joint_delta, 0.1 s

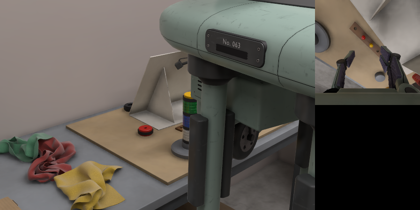R joints 72 100 -84 85 -80 97 -43, 724 -269 116, -1 0 -100, 85 -53 -1, 68. Torso joints 584. Base. Camera -424 534 613, 82 -45 -35, -49 -87 -2

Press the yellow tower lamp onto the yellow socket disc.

R490477476489473472492500 B500500500
